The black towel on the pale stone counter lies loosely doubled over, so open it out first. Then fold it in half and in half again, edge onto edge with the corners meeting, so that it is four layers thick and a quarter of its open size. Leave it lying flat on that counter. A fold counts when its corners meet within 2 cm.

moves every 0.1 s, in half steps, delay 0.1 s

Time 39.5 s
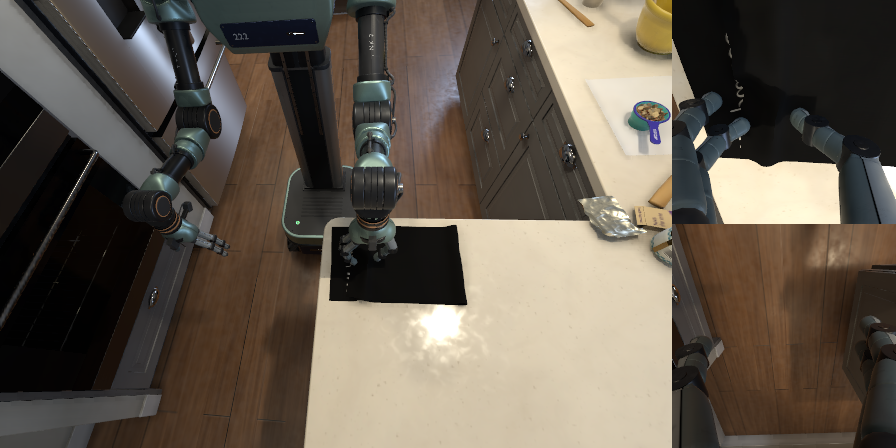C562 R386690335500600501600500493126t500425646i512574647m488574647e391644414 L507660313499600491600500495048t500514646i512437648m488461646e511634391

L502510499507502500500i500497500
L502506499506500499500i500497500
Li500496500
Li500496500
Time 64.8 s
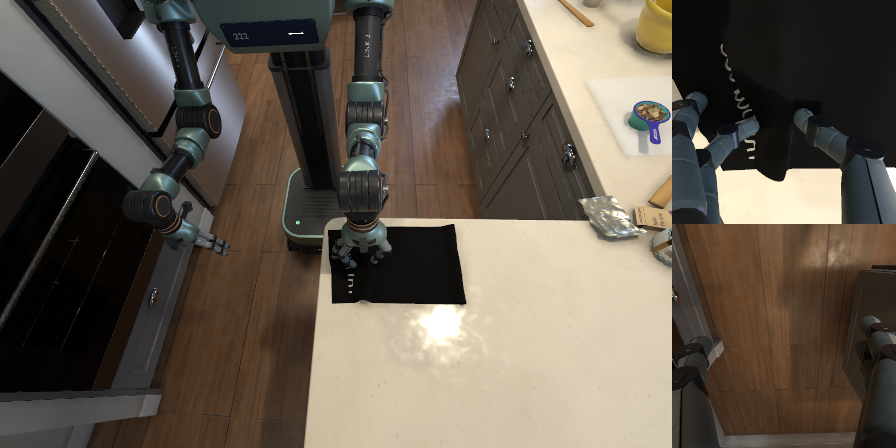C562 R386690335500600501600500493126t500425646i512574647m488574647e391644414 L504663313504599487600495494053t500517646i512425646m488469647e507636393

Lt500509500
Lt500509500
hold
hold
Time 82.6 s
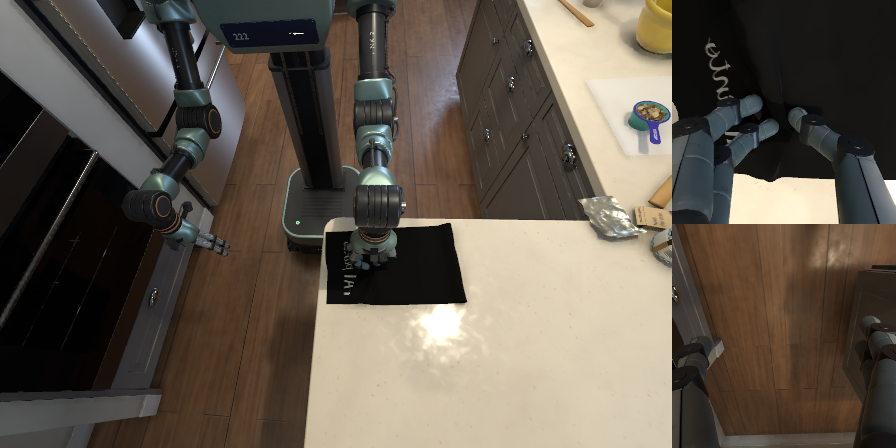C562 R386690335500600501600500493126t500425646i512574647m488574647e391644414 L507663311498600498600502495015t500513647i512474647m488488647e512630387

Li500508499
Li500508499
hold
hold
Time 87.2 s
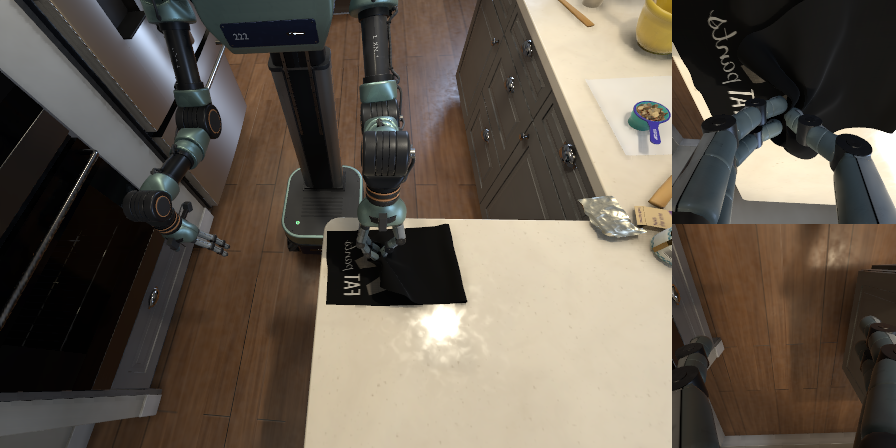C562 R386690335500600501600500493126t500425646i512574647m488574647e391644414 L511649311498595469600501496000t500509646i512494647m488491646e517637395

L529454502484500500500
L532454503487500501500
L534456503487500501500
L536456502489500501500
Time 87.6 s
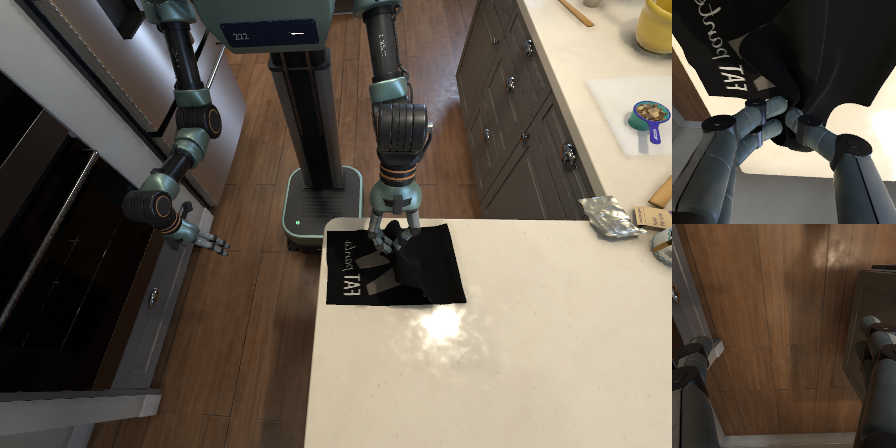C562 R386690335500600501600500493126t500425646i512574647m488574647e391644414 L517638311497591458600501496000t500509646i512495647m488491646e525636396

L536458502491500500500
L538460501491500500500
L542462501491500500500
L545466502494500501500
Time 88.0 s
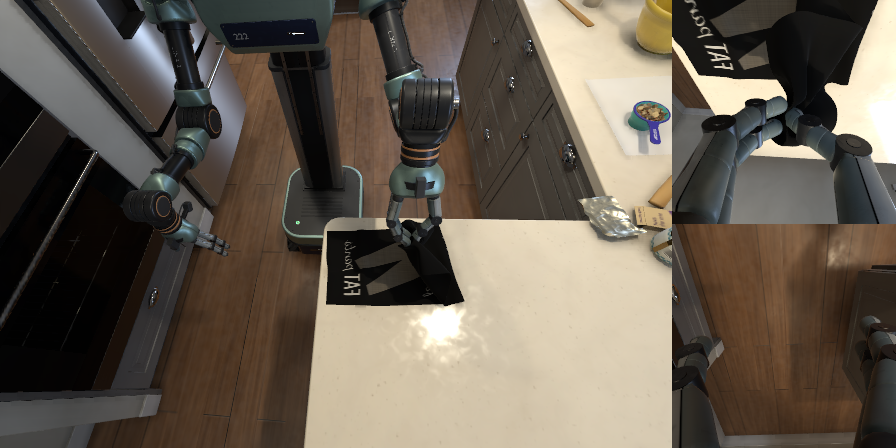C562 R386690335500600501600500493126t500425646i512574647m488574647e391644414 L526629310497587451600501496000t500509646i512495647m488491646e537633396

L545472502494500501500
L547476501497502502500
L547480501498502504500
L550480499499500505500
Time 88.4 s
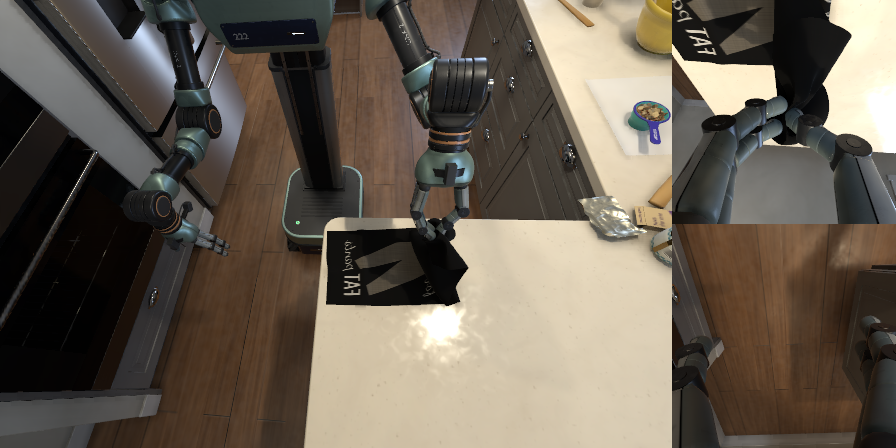C562 R386690335500600501600500493126t500425646i512574647m488574647e391644414 L536623310496585447600502495000t500509646i512495647m488491646e550627398

L551482501500500504500
L553484500500500504500
L556486501
L553490500499500503500
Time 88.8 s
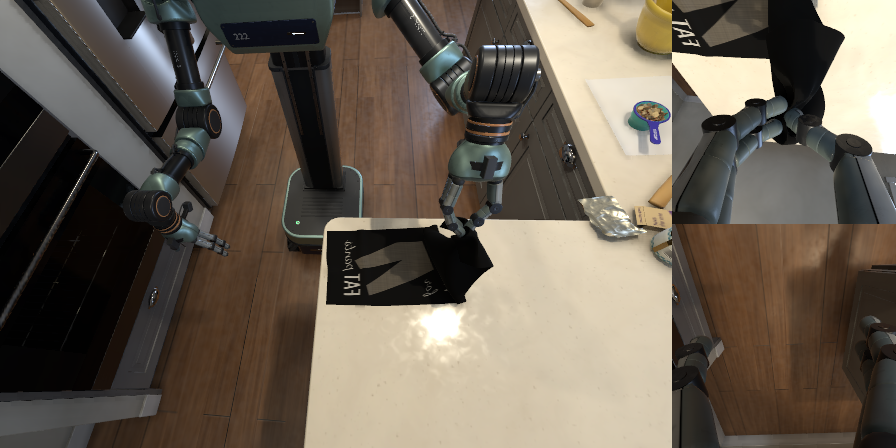C562 R386690335500600501600500493126t500425646i512574647m488574647e391644414 L547619309492585447600506495000t500509646i512495647m488491646e562620401

L553494500500502504500
L551498501
L551502501501500502500
L552506502503500501500
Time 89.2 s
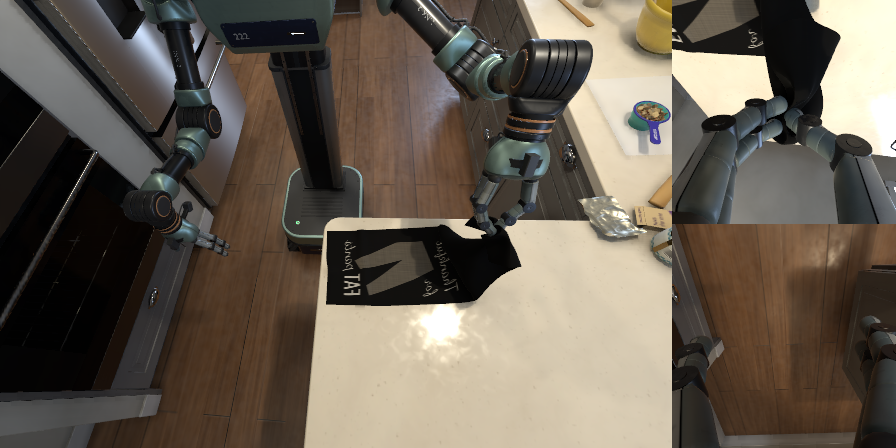C562 R386690335500600501600500493126t500425646i512574647m488574647e391644414 L559618308490585448599508494000t500509646i512495647m488491646e570614404

L554510501
L553512500500502500500
L550514499501502502500
L548514500503500501500
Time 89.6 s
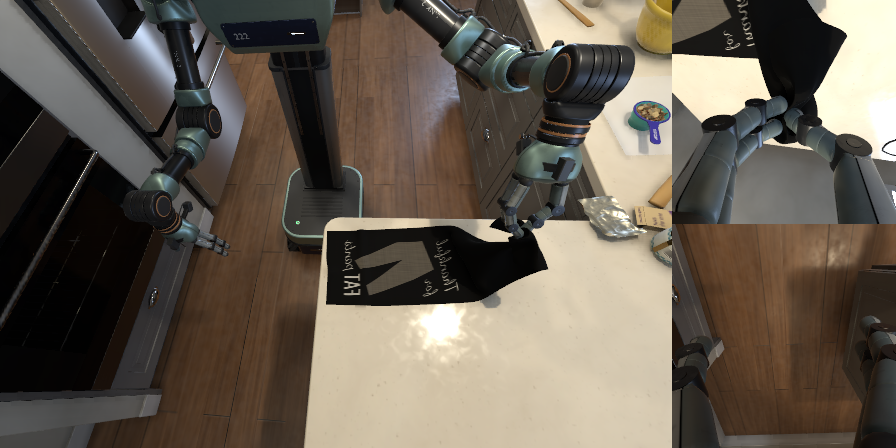C562 R386690335500600501600500493126t500425646i512574647m488574647e391644414 L571621308489585449599509494000t500509646i512495647m488492646e574610407

L544514500
L540518502502500499500
L540526502
L539530501
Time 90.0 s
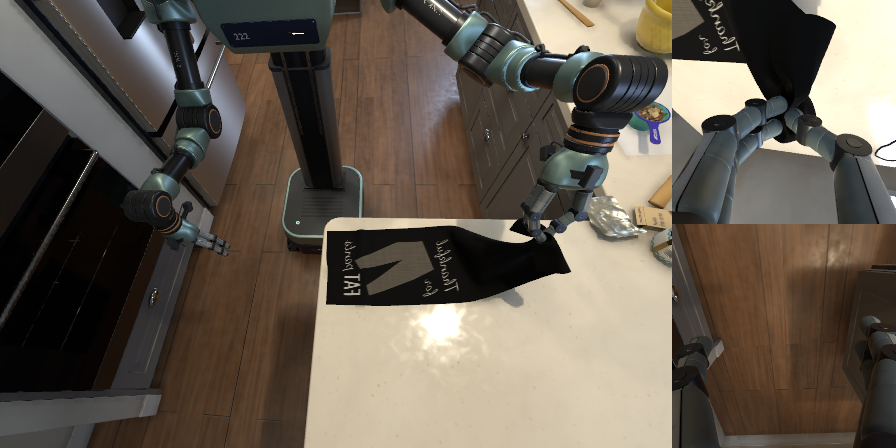C562 R386690335500600501600500493126t500425646i512574647m488574647e391644414 L582625307488586451599510493000t500509646i512495647m488492646e575608407

L540536502
L538538501502500499500
L538538501
L534538503
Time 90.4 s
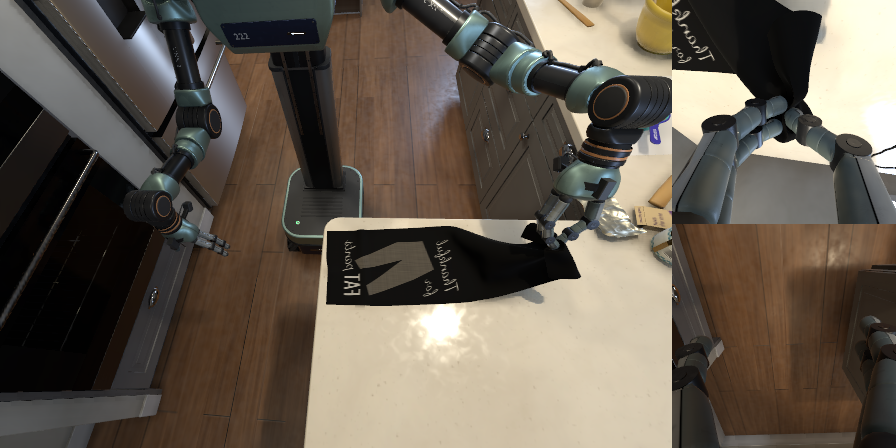C562 R386690335500600501600500493126t500425646i512574647m488574647e391644414 L590633307488586451599510493000t500509646i512495647m488492646e575608407

L531538505
L530538504501500497500
L528538500501500495500
L525538500
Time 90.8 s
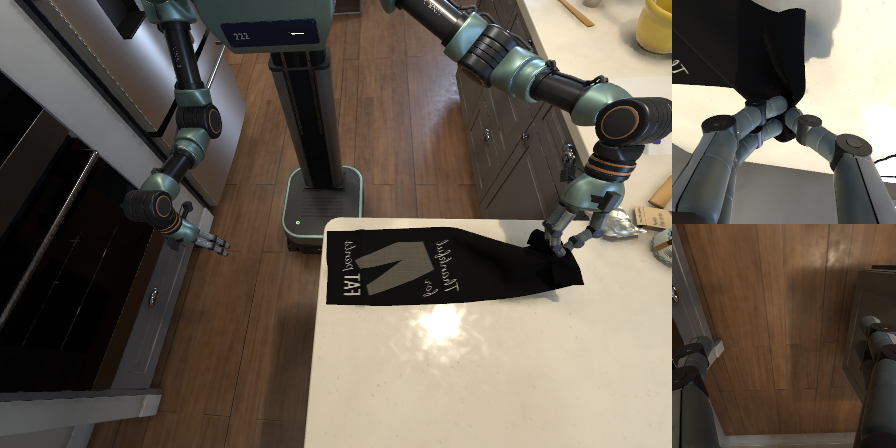C562 R386690335500600501600500493126t500425646i512574647m488574647e391644414 L599643307488587452599510493000t500509646i512495647m488491646e574608406

L522534499501500497500
L516528500502500496500
L510518501
L505508504
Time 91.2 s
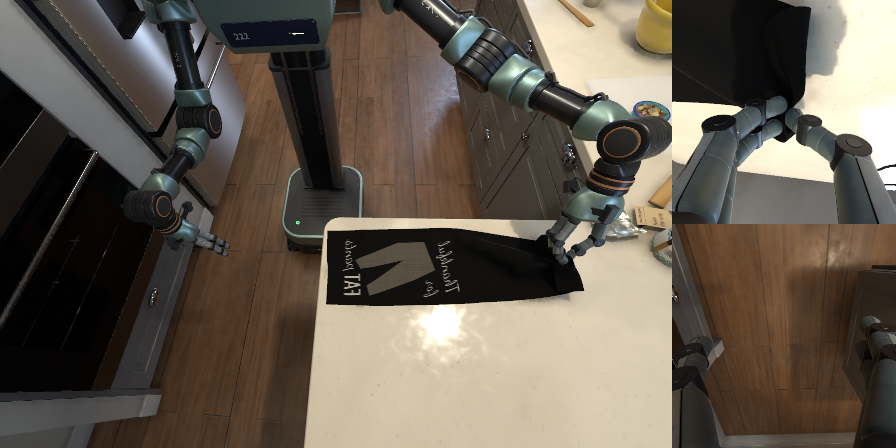C562 R386690335500600501600500493126t500425646i512574647m488574647e391644414 L604651306490588453599508493000t500509646i512495647m488491646e572608403

hold
hold
hold
hold
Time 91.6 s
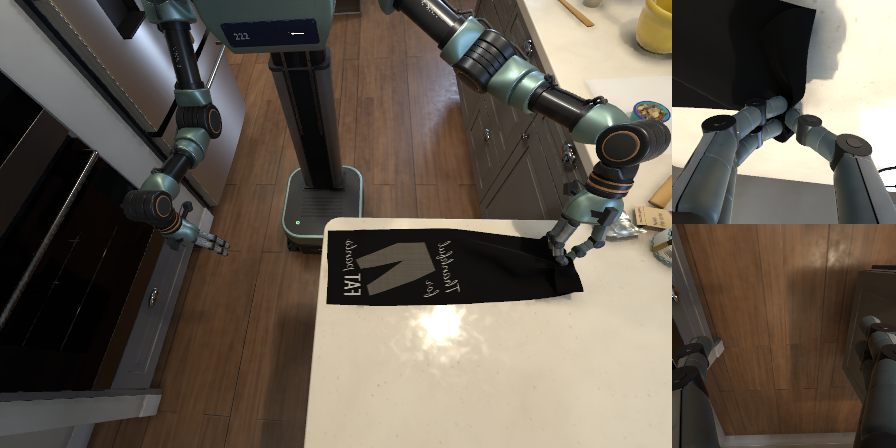C562 R386690335500600501600500493126t500425646i512574647m488574647e391644414 L605653306490588454600507493000t500509646i512495647m488491646e572608403

hold
hold
L497496502
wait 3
L499498503
L501502502501500497500
L504504502
L505506501501500497500
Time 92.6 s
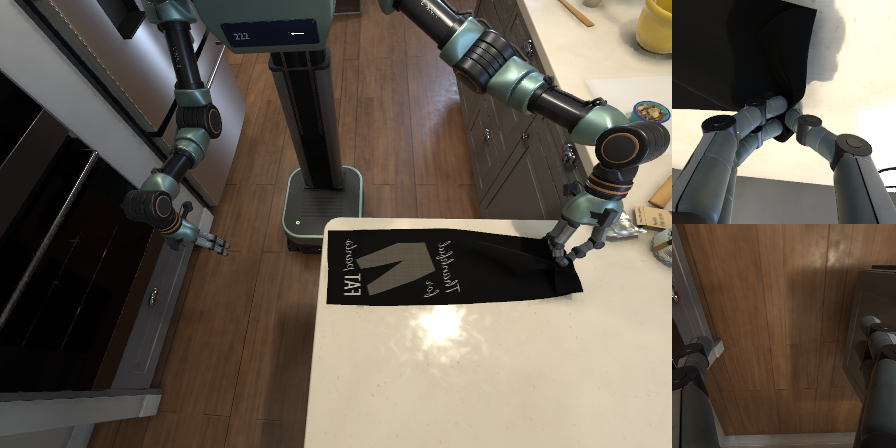C562 R386690335500600501600500493126t500425646i512574647m488574647e391644414 L606654306491588454600506493000t500509646i512495647m488491646e571609402

L506508503502500496500
L506512503502500496500
L505512501501500495500
L505512501
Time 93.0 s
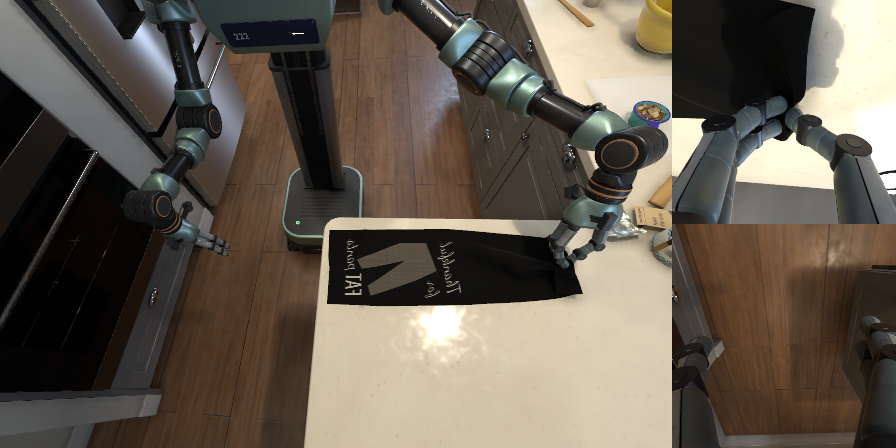C562 R386690335500600501600500493126t500425646i512574647m488574647e391644414 L608657306493589456600504493000t500509646i512495647m488491646e570608400

L505512501502500496500
L505512501502500496500
L505512501502500496500
L505510501
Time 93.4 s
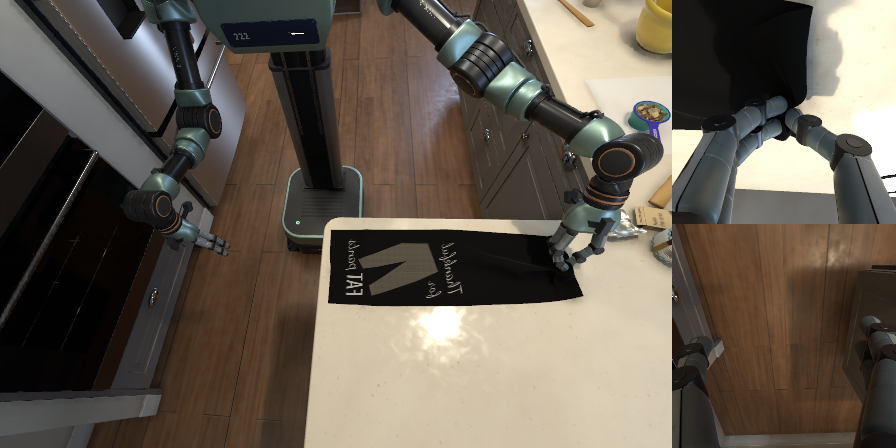C562 R386690335500600501600500493126t500425646i512574647m488574647e391644414 L609660306495590457600502493000t500509646i512495647m488491646e569608398

L505506501501498497500
L505502501
L501500502501500497500
hold
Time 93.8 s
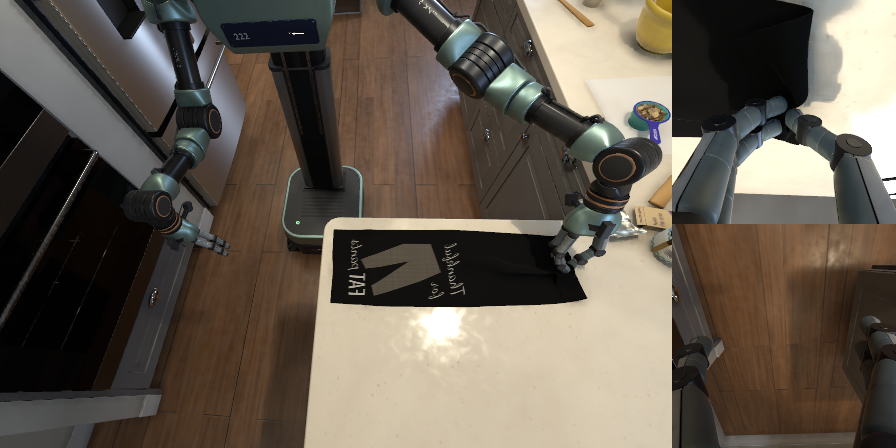C562 R386690335500600501600500493126t500425646i512574647m488574647e391644414 L611662305497591458600500494000t500509646i512495647m488491646e568606396

hold
hold
Lt500505498
Lt500508500
Lt500508500
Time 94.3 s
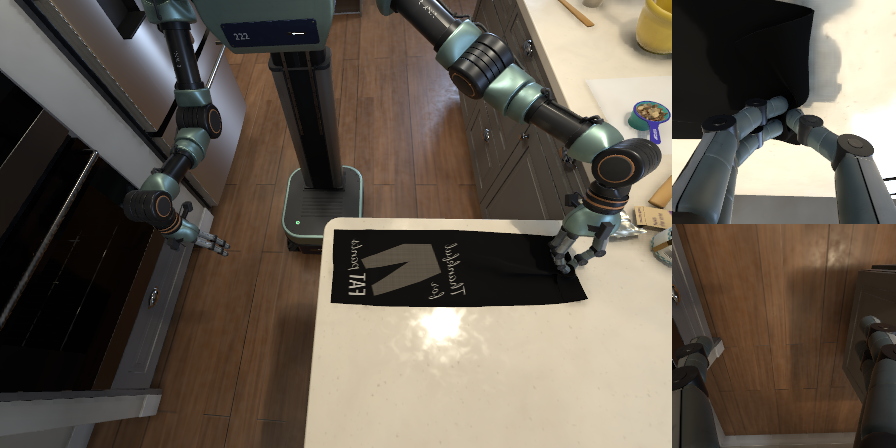C562 R386690335500600501600500493126t500425646i512574647m488574647e391644414 L611662305498591458600499493000t500512645i512497646m488494645e567606396

Lt500511501
Lt500511501
Lt500511501m500501499
Lt500511501
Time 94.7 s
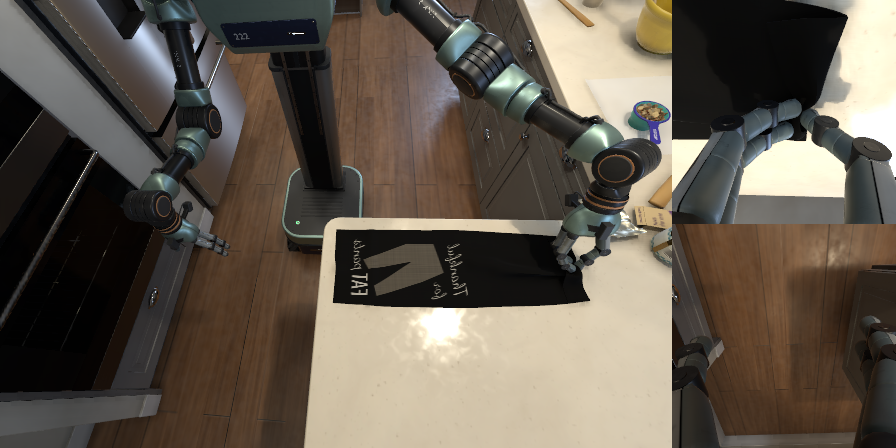C562 R386690335500600501600500493126t500425646i512574647m488574647e391644414 L611662305498591458600499493004t500525646i512507641m488502642e567606396

L498496504t500511500
Lt500510499
Lt500510499
Lt500509499
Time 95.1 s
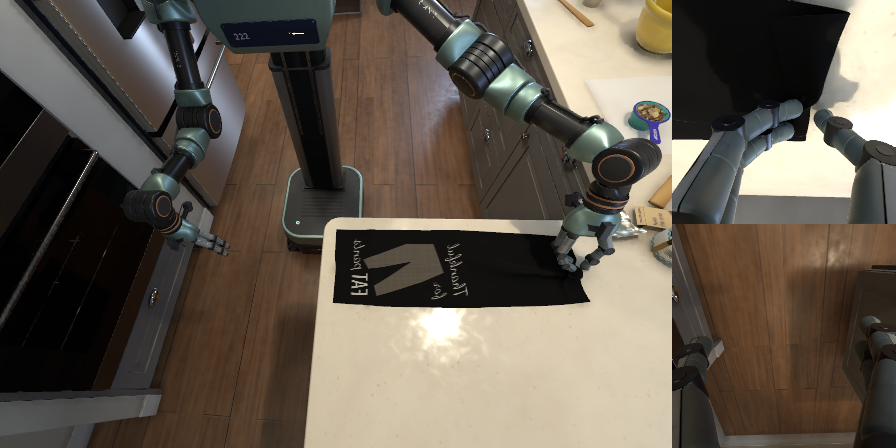C562 R386690335500600501600500493126t500425646i512574647m488574647e391644414 L611662305498591458600499493016t500537646i512507641m488502641e567606396

hold
hold
L498496504499500498500
L498498504498500497500t500501500
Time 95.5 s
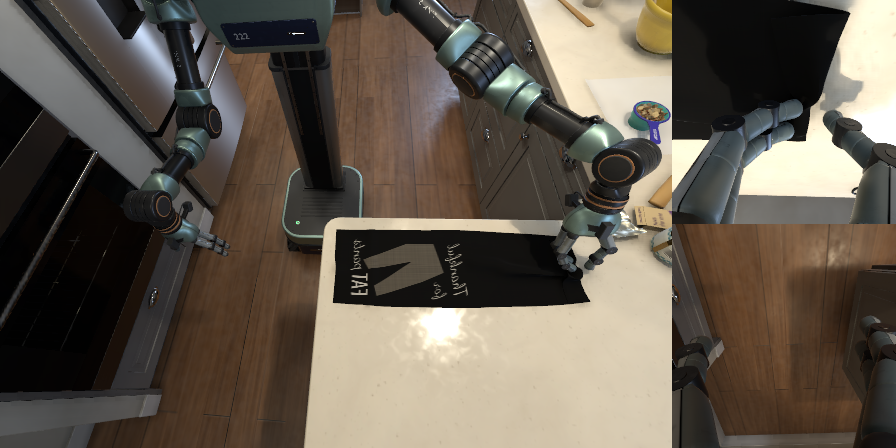C562 R386690335500600501600500493126t500425646i512574647m488574647e391644414 L611662305498591458600499493023t500545646i512507641m488502641e567606396

L500500504499500494500
L500500504500500491500
L502500503499500489500
L503500501499500489500
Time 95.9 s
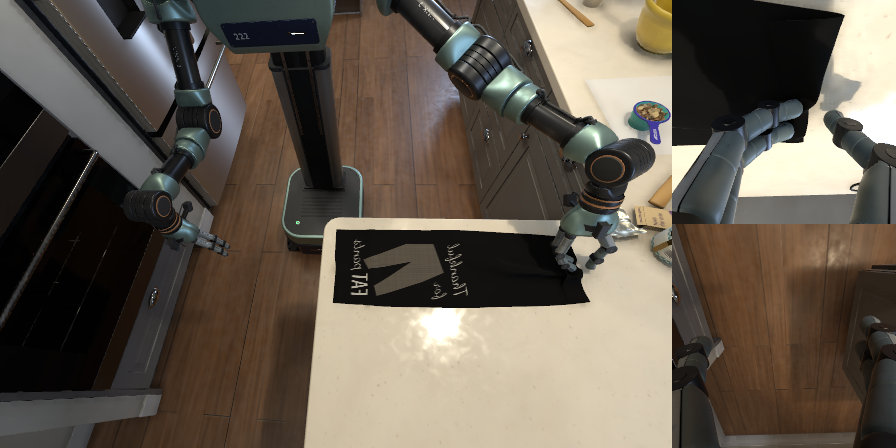C562 R386690335500600501600500493126t500425646i512574647m488574647e391644414 L612663306503590457600494493023t500545646i512507641m488502641e568609398

L505500501499500489500
L505500501499500489500
L508498502500500488500
L511498503500500488500
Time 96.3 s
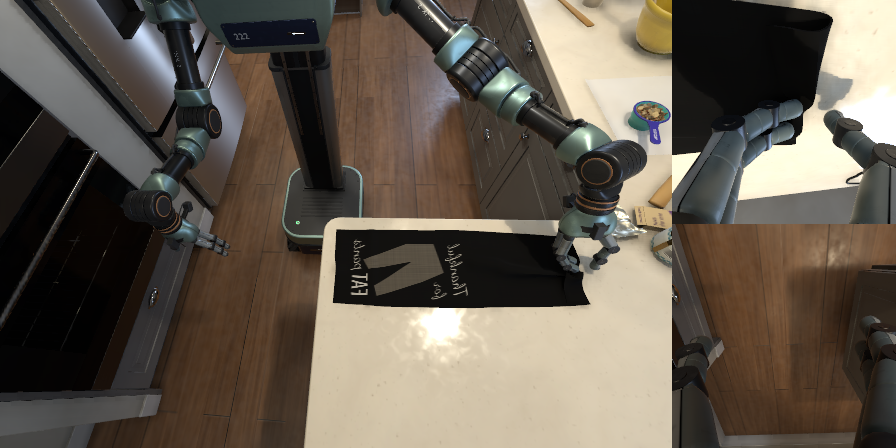C562 R386690335500600501600500493126t500425646i512574647m488574647e391644414 L614663305510589457599485493023t500545646i512507641m488502641e568611400

L513498502499500489500
L514498501499500489500
L510498501500500491500
L506498503
